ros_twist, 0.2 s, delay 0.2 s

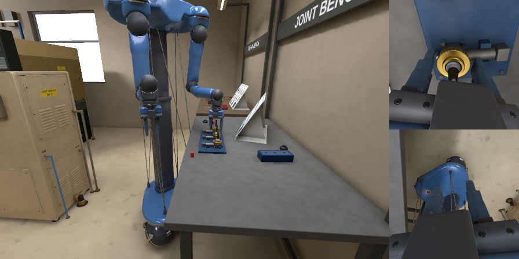R 364 -318 148, 0 0 -100, -34 -94 0, 38. L 303 182 51, 0 0 -100, -87 -49 0, 61. Base. Camera 1101 -675 424, -73 61 -31, 64 77 0

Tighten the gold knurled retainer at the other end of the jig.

right_twist: {linear: {x: 0.000, y: 0.000, z: 0.000}, angular: {x: 0.00, y: 0.00, z: 0.00}}
right_gripper: {position: 0.038}
left_twist: {linear: {x: 0.001, y: 0.001, z: -0.002}, angular: {x: 0.00, y: 0.00, z: 2.11}}
left_gripper: {position: 0.061}
cmd_vel: {linear: {x: 0.000, y: 0.000}, angular: {z: 0.00}}
